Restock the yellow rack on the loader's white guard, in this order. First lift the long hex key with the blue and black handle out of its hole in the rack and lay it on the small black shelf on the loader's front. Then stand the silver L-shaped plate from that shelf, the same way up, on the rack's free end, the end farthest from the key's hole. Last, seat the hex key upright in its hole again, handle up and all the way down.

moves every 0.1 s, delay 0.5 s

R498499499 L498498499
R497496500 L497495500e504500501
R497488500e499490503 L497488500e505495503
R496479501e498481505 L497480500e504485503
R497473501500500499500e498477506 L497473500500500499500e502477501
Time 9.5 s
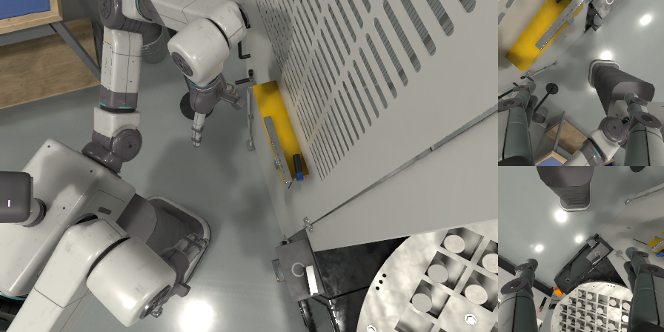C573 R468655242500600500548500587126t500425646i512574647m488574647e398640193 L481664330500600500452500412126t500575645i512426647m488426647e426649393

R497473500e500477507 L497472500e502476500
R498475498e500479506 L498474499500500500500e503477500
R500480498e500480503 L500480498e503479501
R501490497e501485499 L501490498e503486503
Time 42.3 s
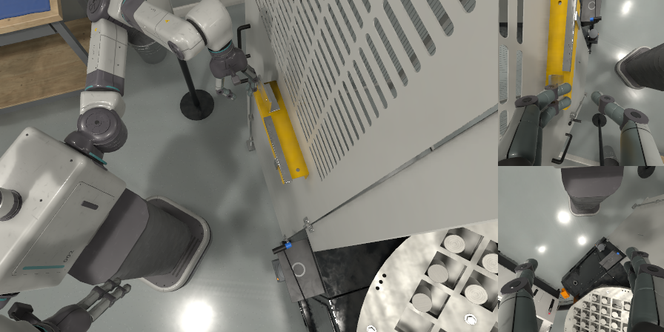C573 R433652221500600500548500587126t500425646i512574647m488574647e366628161 L495689360526595483407519467029t500524646i512478647m488478647e405673415

L508506472t500510500i500489500m500489500
L514511457501500499500t500515500i500485500m500485500
L519514447501500498500t500517500i500482500m500483500
L521516440t500518500i500482500m500482500
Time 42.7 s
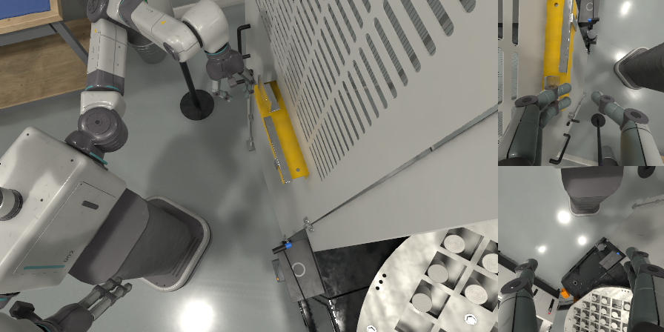C573 R433652221500600500548500587126t500425646i512574647m488574647e366628161 L493689359525595483407519467029t500524646i512478647m488478647e404673415

L521516439500500497500t500518500i500481500m500481500
L520516438500500497500t500515499i500484499m500484499
L519515440500500497500t500510499
L520516439500500497500
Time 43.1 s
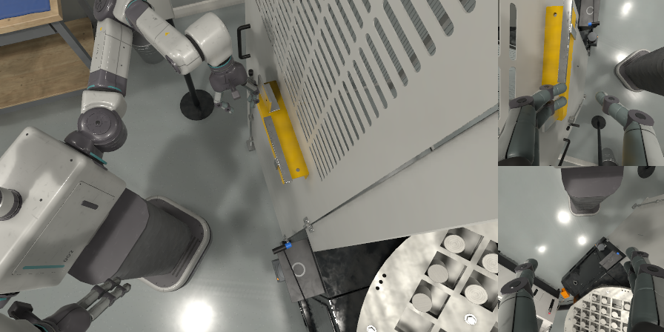C573 R433652221500600500548500587126t500425646i512574647m488574647e366628161 L496692349526595483408520467047t500533646i512469647m488469647e412672415

L520517440i500498500m500498500e565540453
L519523440500500498500e554536451
L518528444
L516538451
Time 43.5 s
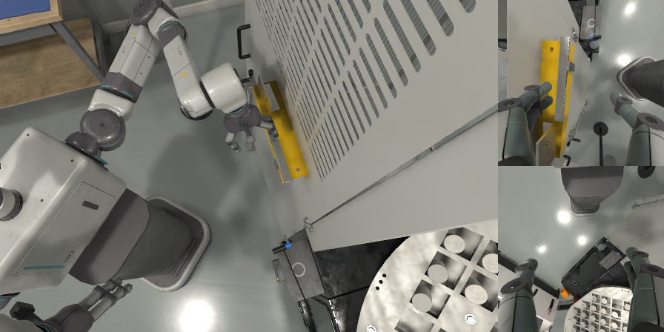C573 R434652221500600500548500587126t500425646i512574647m488574647e366628161 L506699324529594484408523467091t500554646i512447647m488447647e438676409

R497499500 L514545458
L511554466
L509559474499500500500
L507561483499500501500
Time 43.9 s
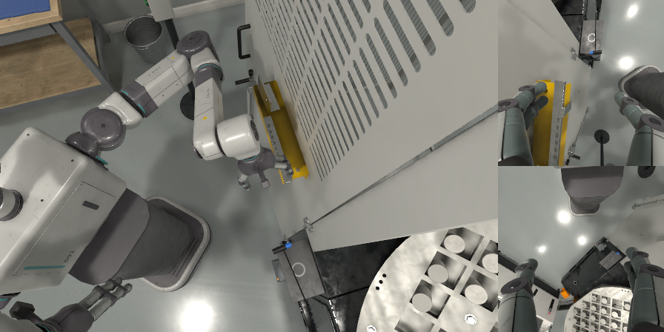C573 R433652221500600500548500588126t500425646i512574647m488574647e366628161 L515707300531594484409525467100t500559645i512442646m488442646e466692390

L506565487499500502500e497519496
L505565490499500502500
L505565491498500502500
L504564491498500503500
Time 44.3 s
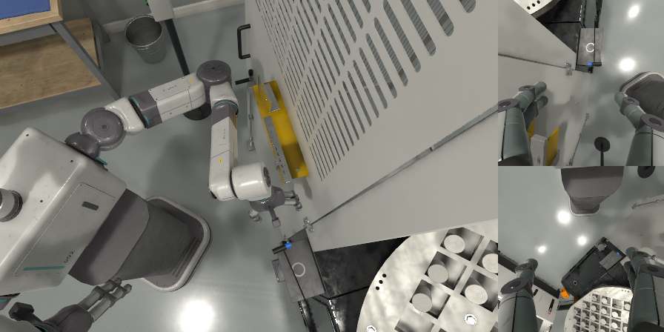C573 R433652221500600500548500587126t500425646i512574647m488574647e366628161 L522726281531594485409525468101t500559645i512442647m488442646e475704376

L505563491497499504500
L506563490496498505500
L507560490495498506500e497520486
L507551491494498507500e499516486
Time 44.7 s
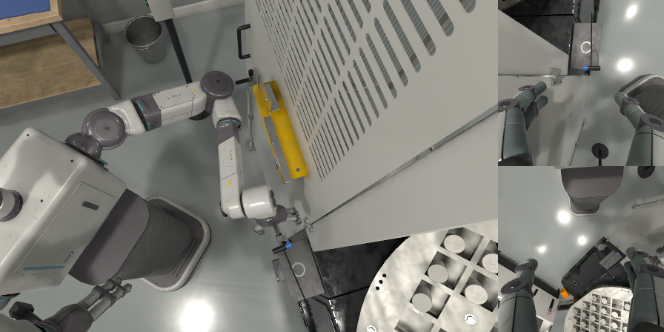C573 R433652221500600500548500587126t500425646i512574647m488574647e366628161 L526756274528595484408521467101t500559645i512442647m488442646e474715372

L507542492494498508500
L505529494495498506500
L503519496496498504500
L501509498497499502500
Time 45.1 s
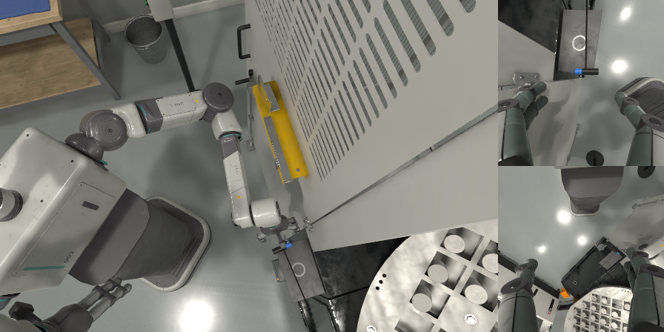C573 R433652221500600500548500587126t500425646i512574647m488574647e366628161 L528779271523595480407515465101t500559645i512442647m488442646e472722369

hold
L499498500500500500500
hold
hold
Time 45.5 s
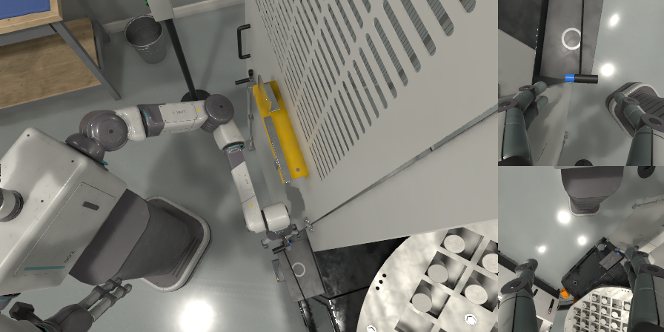C573 R433652221500600500548500587126t500425646i512574647m488574647e366628161 L531798267513596474408502462101t500559645i512442647m488442646e472729363

L501508497
L502518494
L501523493
L502520494
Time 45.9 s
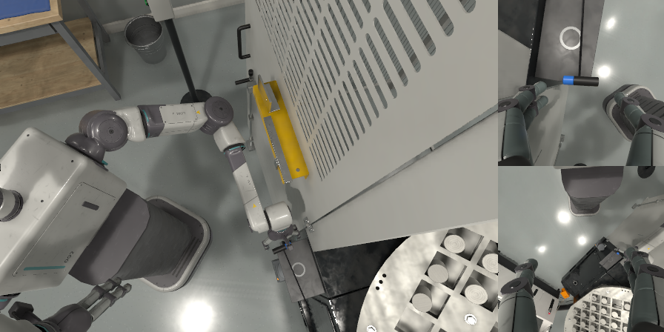C573 R433652221500600500548500587126t500425646i512574647m488574647e366628161 L531801266511595472408499461101t500559645i512442647m488442646e472730362

L501519494
L501517494
L500516495
L500513496
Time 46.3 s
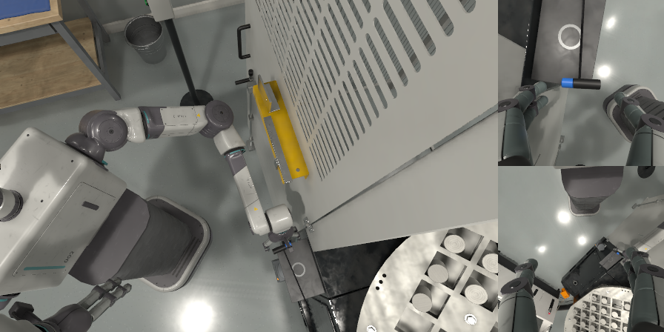C573 R433652221500600500548500587126t500425646i512574647m488574647e366628161 L532806265511595472408499461101t500559645i512442647m488442646e472731360

L499507498
hold
L499498500
hold
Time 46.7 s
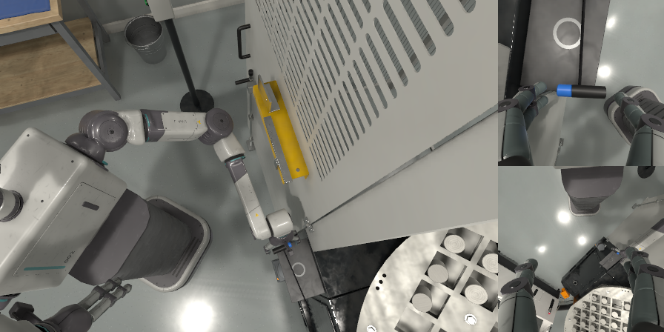C573 R433652221500600500548500587126t500425646i512574647m488574647e366628161 L533814263511595472408499461101t500559645i512442647m488442646e471735355

hold
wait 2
L500499500
hold
hold
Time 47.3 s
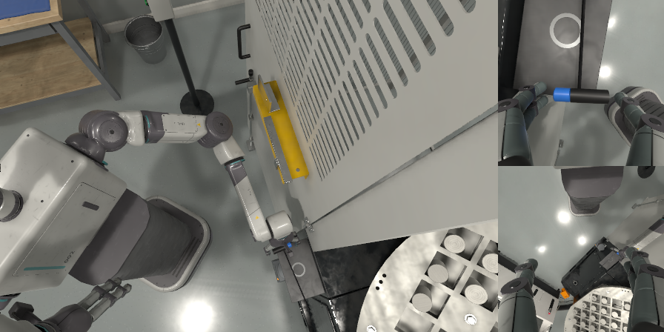C573 R433652221500600500548500587126t500425646i512574647m488574647e366628161 L533817262511595472408499461101t500559645i512442647m488442646e471737353

hold
Lt500493500i500506500m500506500
Lt500487500i500511500m500512500
Lt500488500i500512500m500512500
Li500511500m500505500
Lt500505500i500505500m500505500
Lt500504500i500503500
Lt500491501i500511500m500513500
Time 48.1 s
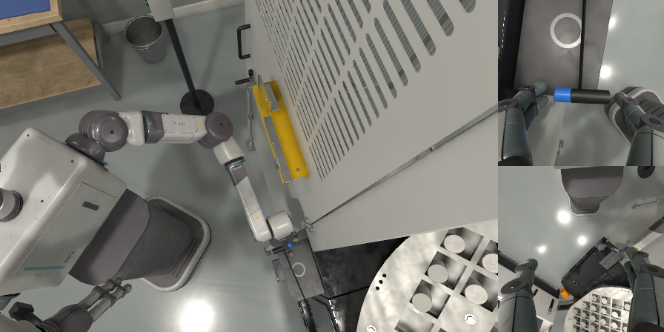C573 R433652221500600500548500587126t500425646i512574647m488574647e366628161 L534818262511595472408499461098t500558645i512443647m488443646e471737353

Lt500473497i500523497m500523497
Lt500469495i500524496m500525496
Lt500469495i500524496m500525496
L499498500t500473496i500522497m500522497
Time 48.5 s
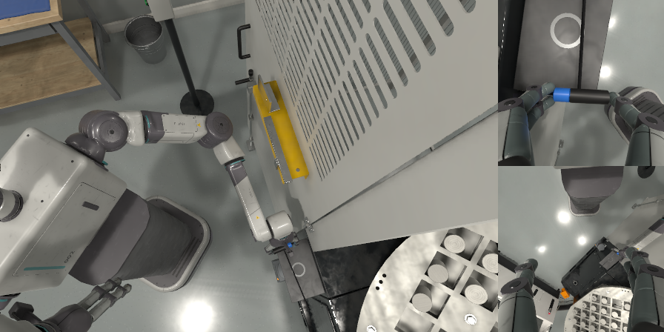C573 R433652221500600500548500587126t500425646i512574647m488574647e366628161 L534818262511595472408499461078t500549646i512454647m488453646e471737353

Lt500477497i500520497m500520497
Lt500479498i500518498m500518498
Lt500481498i500516498m500517498
Lt500482498i500515498m500516498
L499494500t500483499m500515499
L498486500i500514499
L498478500t500483499m500514499e505491505
L497476500t500484499
L497477499
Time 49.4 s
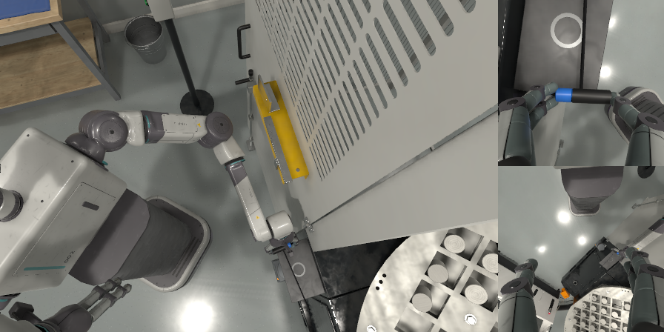C573 R433652221500600500548500587126t500425646i512574647m488574647e366628161 L534818262511595472408499461073t500549646i512458647m488458646e471737353

L497482499
L498488500
L498494500
hold
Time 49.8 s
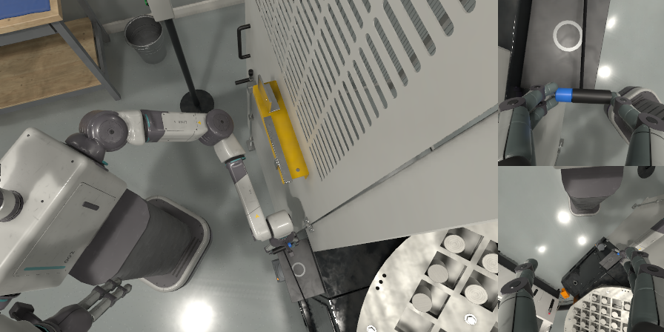C573 R433652221500600500548500587126t500425646i512574647m488574647e366628161 L533811262511595472408500461073t500549645i512458647m488458647e472734355

hold
L495485500502500495500
L491469500504500489500
L486451500505500483500
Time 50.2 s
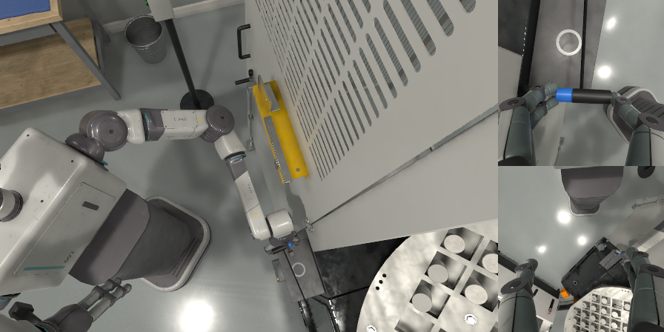C573 R433652221500600500548500587126t500425646i512574647m488574647e366628161 L533806262511595472408499461073t500549645i512459647m488459647e472733356

L483441502507501480500i500513498m500513498
L485434503510504480500e506483509
L489432504513507482500e511480501
L495433507517510486500i500512499e514479494
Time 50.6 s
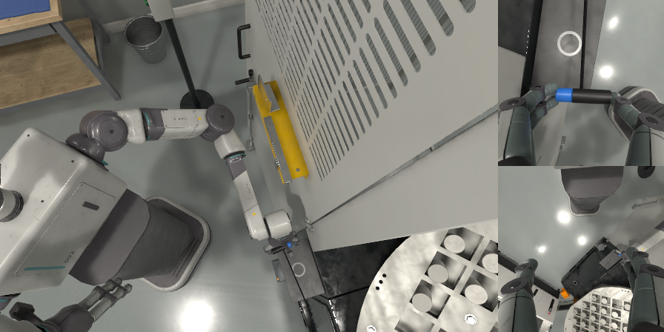C573 R433652221500600500548500587126t500425646i512574647m488574647e366628161 L532803262516595474408504461073t500549645i512459647m488459647e472732357

L498437509520511491500e515479489
L501438510521512494500e516477486
L501438511522513495500t500485500m500512499e516475485
L501440512523514495500e515475485
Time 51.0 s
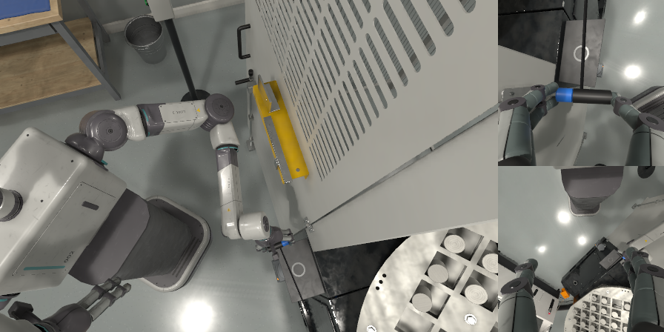C573 R433652221500600500548500587126t500425646i512574647m488574647e366628161 L527779263540590483412533467073t500549645i512459647m488459646e472727364

L501441511522513495500e514475485
L502440511522513495500e513472486
L501442510522513496500t500483499e512462490
L501441511522513496500e510452495
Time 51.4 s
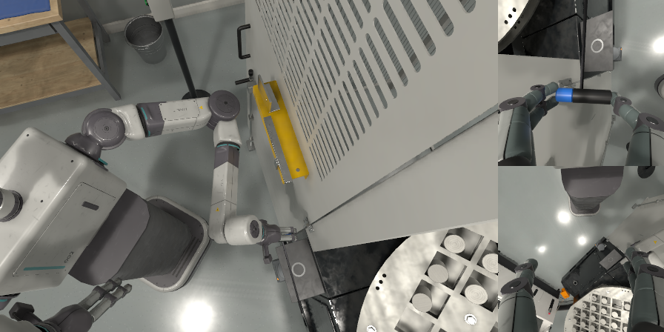C573 R433652221500600500548500587126t500425646i512574647m488574647e366628161 L527753267550586500414550492074t500549645i512459647m488459646e478718361

L501442511521513495500e507444498
L501444512521512495500e502440502
Re502501500 L501443513521512495500e497439503
L501439513521513495500e492441504
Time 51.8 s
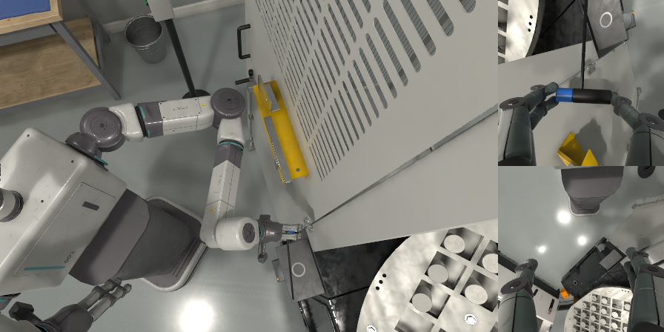C573 R433652221500600500548500587126t500425646i512574647m488574647e366628161 L528729272558580516419554525074t500550646i512459647m488459646e483708356

L501441512521513495500e490451504
L501441512521513495500e488458505
L501440512522513495500e486461506
L500441512522513495500e483462509
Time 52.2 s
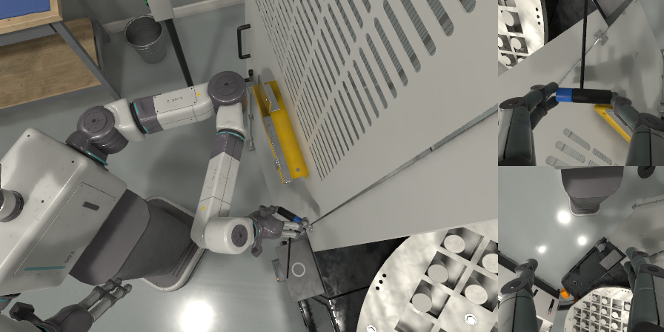C573 R433652221500600500548500587126t500425646i512574647m488574647e366628161 L529706277567569527430546555074t500550645i512459647m488459646e486686356

L500442512521513495500e478461512
L501448514519511495500e475463515
L502454518516510496500e478476519
L504467530512507497500e484498528
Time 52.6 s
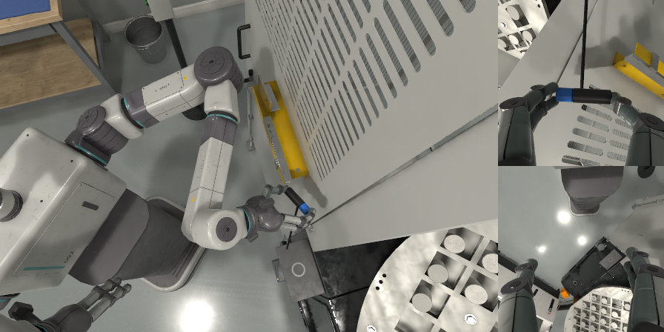C573 R433652221500600500548500587126t500425646i512574647m488574647e366628161 L530682283577555533446530579074t500550645i512459647m488459646e482665359

L506480543508505498500e486515538
L508493549e487525540
L508499545e490529535
L505507533
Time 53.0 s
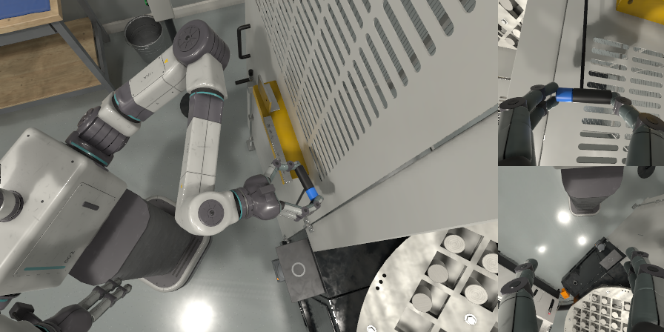C573 R433652221500600500548500587126t500425646i512574647m488574647e366628161 L532660288586540532462507592074t500550645i512459647m488459646e473649364

L501509520
L498506507
L498501501
hold
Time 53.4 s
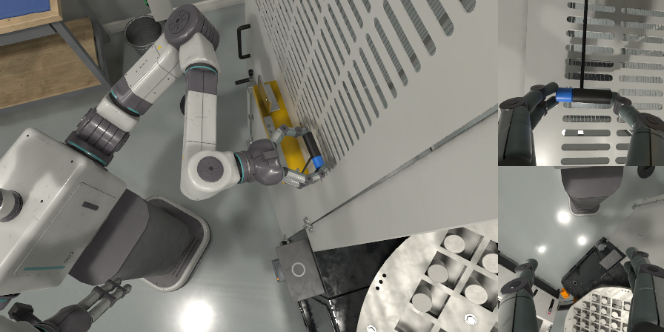C573 R433652221500600500548500587126t500425646i512574647m488574647e366628161 L535653305589535530468499595074t500549645i512459647m488459646e467652378

hold
hold
hold
L497498500
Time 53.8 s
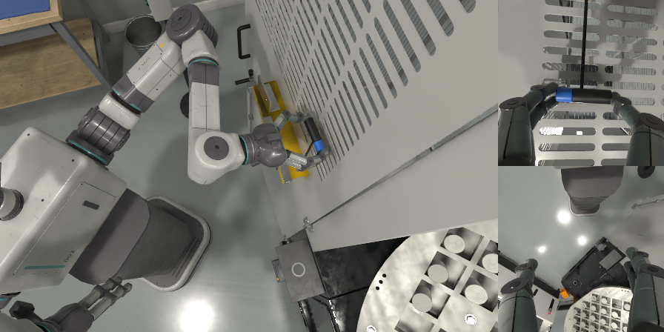C573 R433652221500600500548500587126t500425646i512574647m488574647e366628161 L536656313589535530468499595074t500549645i512459647m488459646e465660385

hold
L497498499
hold
hold
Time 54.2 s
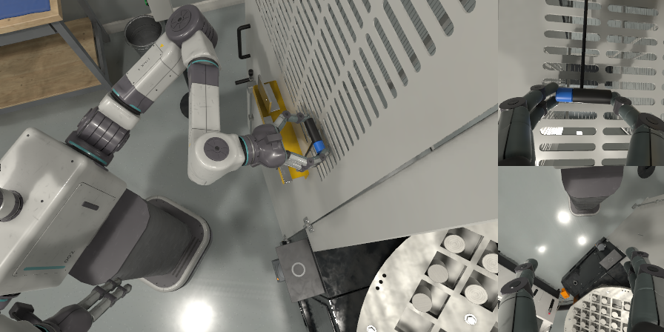C573 R433652221500600500548500587126t500425646i512574647m488574647e366628161 L536656313589535531468499595074t500549645i512459647m488459646e465661386

hold
L498500500499499500500
L498502500499498501500
L498502500
hold
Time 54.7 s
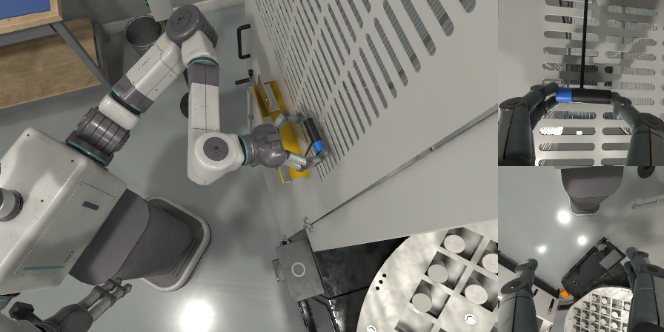C573 R433652221500600500548500587126t500425646i512574647m488574647e366628161 L536656313589535531468499595074t500549645i512459647m488459646e464661386

hold
hold
hold
hold
L497497498
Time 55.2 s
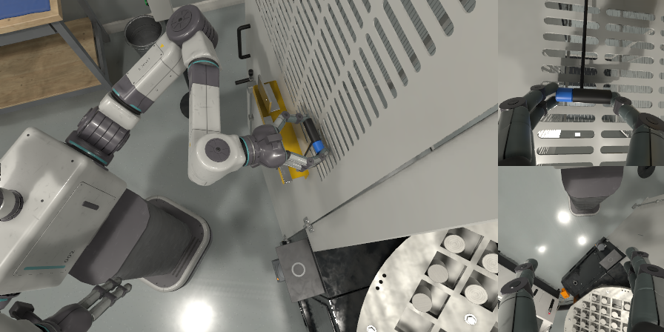C573 R433652221500600500548500587126t500425646i512574647m488574647e366628161 L536658313588536532466500594074t500549645i512459647m488459646e465661385

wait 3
L498501500499500500500
L498504500
L498506500500501499500
L498508500
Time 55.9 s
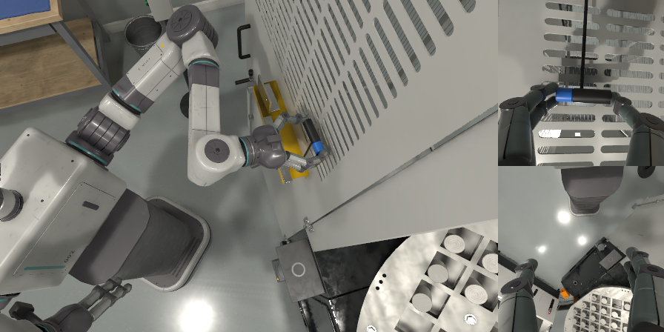C573 R433652221500600500548500587126t500425646i512574647m488574647e366628161 L536657313588536532466500594074t500549645i512459647m488459646e465660385

L498516500500500500500
L498524499
L498531499
L498533500
L498535500e500510504
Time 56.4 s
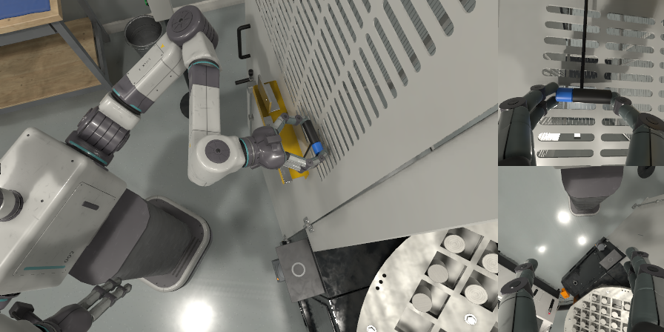C573 R433652221500600500548500587126t500425646i512574647m488574647e366628161 L536659313588536531466501594074t500549645i512459647m488459646e465662386

L498534500
L498532499
L498535499e503515502
L498534499e504517500
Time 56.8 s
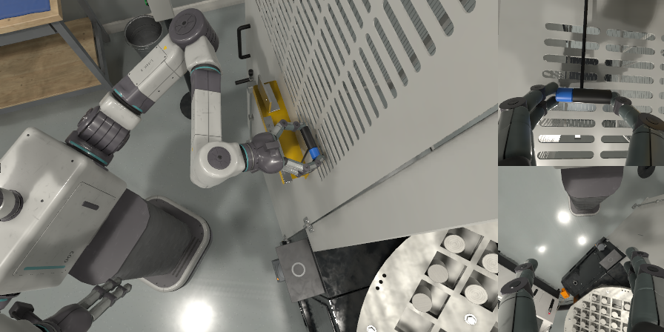C573 R433652221500600500548500587126t500425646i512574647m488574647e366628161 L536669313588536531467501594074t500549645i512459647m488459646e465666387

L498534500e503518502
L498533500
L498533500
L498532499e503512500
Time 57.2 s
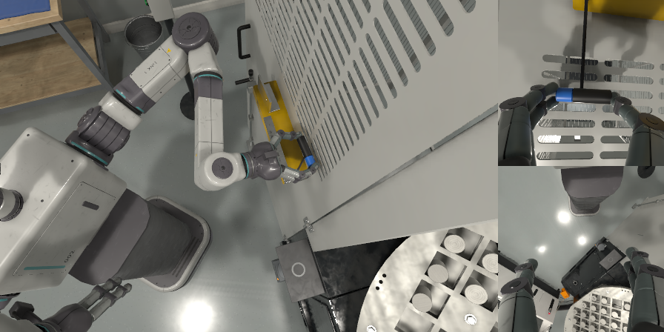C573 R433652221500600500548500587126t500425646i512574647m488574647e366628161 L536684313588536531466501594074t500549645i512459647m488459646e465670388

L498530499e504514499
L498524500e502510499
L499515500e502505500
L498513500e502507499
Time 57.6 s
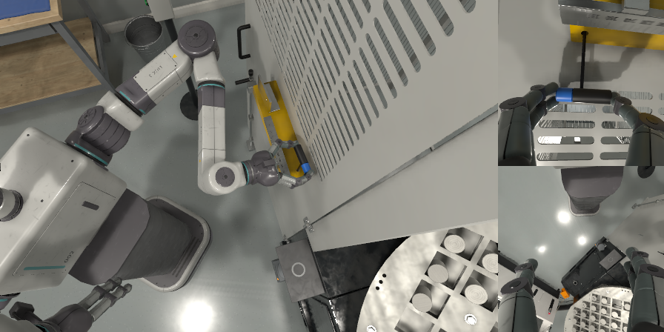C573 R433652221500600500548500587126t500425646i512574647m488574647e366628161 L536701313588536531466501594074t500549645i512459647m488459646e467678389

L498510499
L499507499
L499506499
L498503500
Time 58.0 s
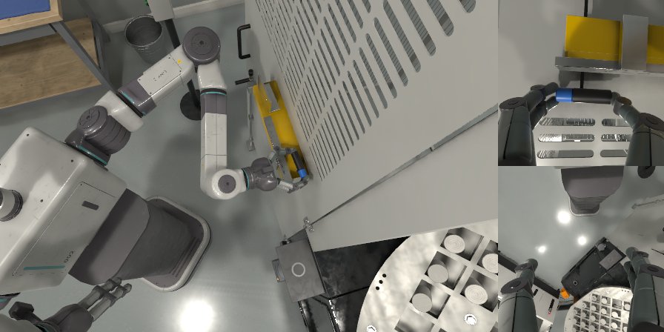C573 R433652221500600500548500587126t500425646i512574647m488574647e366628161 L536711313588536531466501594074t500549645i512459647m488459646e467682388

hold
hold
L498498499
Lt500488500i500509499m500509499
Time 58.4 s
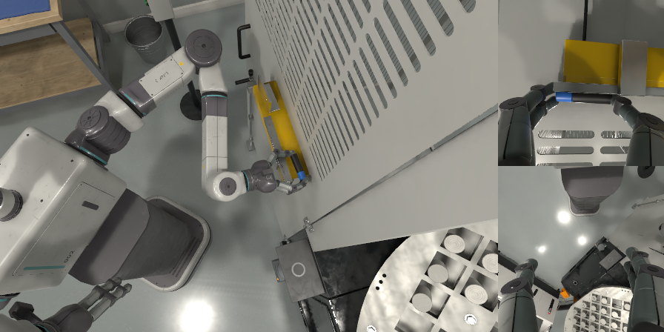C573 R433652221500600500548500587126t500425646i512574647m488574647e366628161 L536717313588536531466501594074t500549645i512459647m488459646e468684388

Lt500496500i500503500m500503500
Lt500501500i500499500m500499500
Lt500501500i500499500m500499500
Lt500502500i500498500m500498500
Lt500502500i500498500m500498500
Lt500505500i500493500m500493500
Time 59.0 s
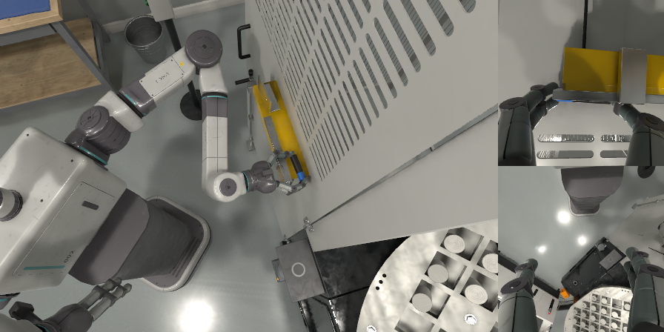C573 R433652221500600500548500587126t500425646i512574647m488574647e366628161 L536718313588536531467501594074t500550645i512459647m488459646e468684388

Lt500509500i500487500m500487500
Li500487500m500487500
Lt500503500
hold
hold
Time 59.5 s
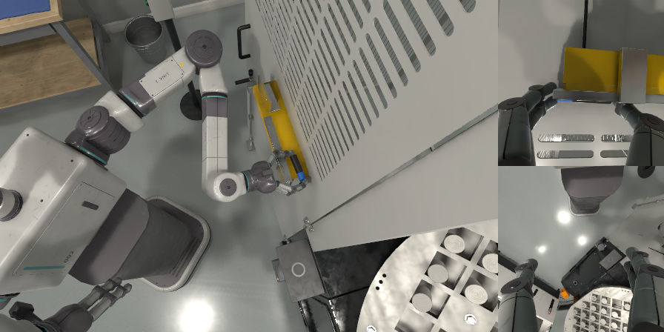C573 R433652221500600500548500587126t500425646i512574647m488574647e366628161 L536718313588536531467501594080t500553645i512456647m488456647e468684388

hold
hold
L497497499
L490492497499500502500
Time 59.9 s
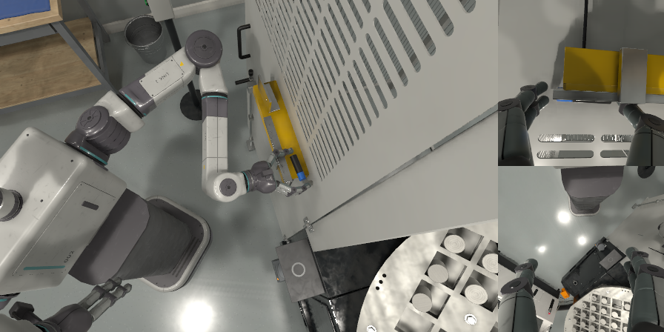C573 R433652221500600500548500587126t500425646i512574647m488574647e366628161 L536718313588536531466501594100t500559646i512442647m488442647e468684388

L482484493498500506500
L475474487497500509500
L473467480496500511500
L475463476495500513500
L478463475496500513500
L481466477496500512500e510476480
L484472481497500510500e507477484
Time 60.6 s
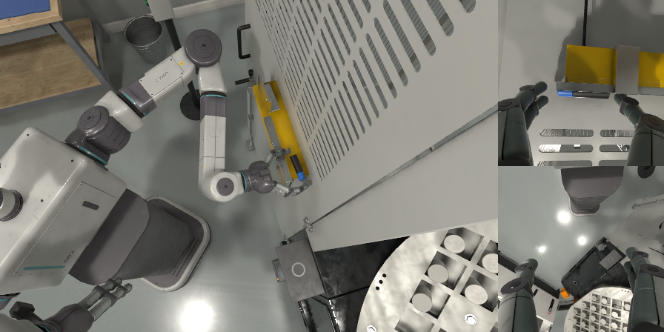C573 R433652221500600500548500587126t500425646i512574647m488574647e366628161 L533715312587540530466501594100t500559646i512442647m488442647e468683388

L488478486497500507500
L491484490498500505500
L494491495
hold
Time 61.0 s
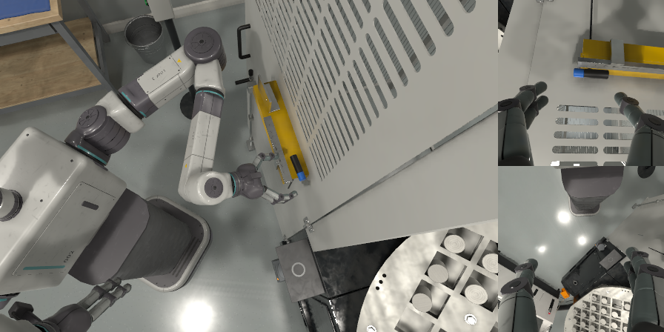C573 R433652221500600500548500587126t500425646i512574647m488574647e366628161 L523702303579556527467501594100t500559646i512442647m488442647e472676382

hold
hold
hold
L499499500
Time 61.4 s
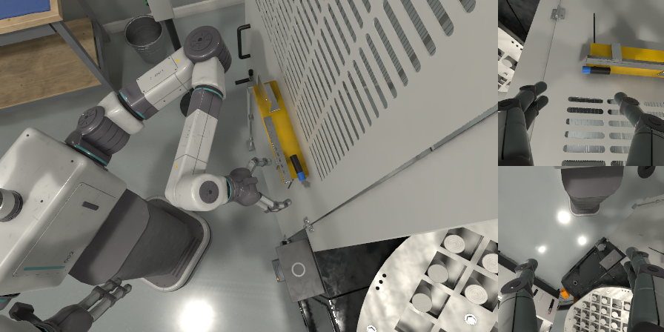C573 R433652221500600500548500587126t500425646i512574647m488574647e366628161 L518693296572565525467501594100t500559646i512442647m488442647e474669377

L499499500
L499499500
hold
hold
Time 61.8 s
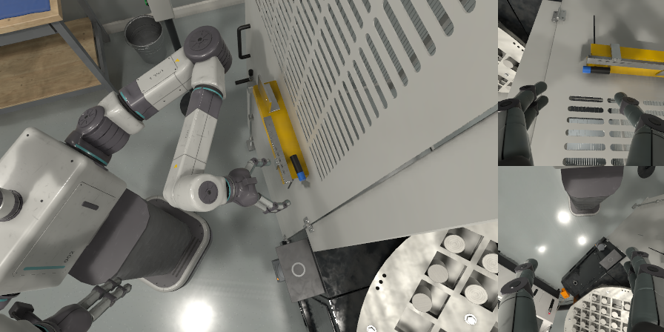C573 R433652221500600500548500587126t500425646i512574647m488574647e366628161 L517692296571566525467501594100t500559646i512442647m488442647e474668377

hold
hold
hold
hold
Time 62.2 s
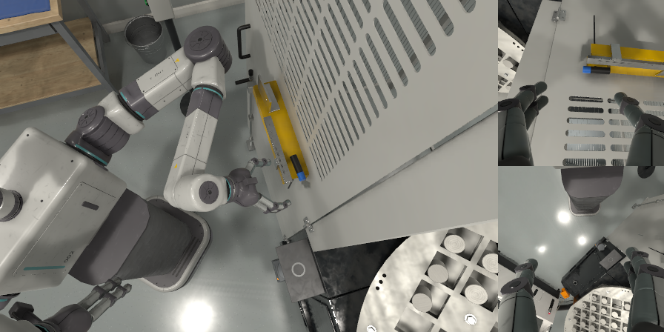C573 R433652221500600500548500587126t500425646i512574647m488574647e366628161 L518693296571566525467501594100t500559646i512442647m488442647e474668377

done
